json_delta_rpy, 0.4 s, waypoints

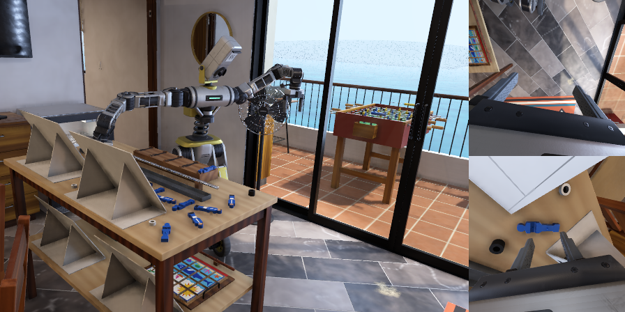R 282 -740 80, -17 -25 -95, -20 -94 28, 52. L 410 349 289, 0 0 -100, 0 100 0, 110. Base. Camera 1900 -1128 610, -78 56 -29, 57 82 5

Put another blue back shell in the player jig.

{"right": {"position": {"x": -0.2, "y": 0.7, "z": 0.0}, "rotation": {"roll": -3.1, "pitch": -9.1, "yaw": -30.5}}, "left": {"position": {"x": 0.1, "y": 0.0, "z": -0.1}}}
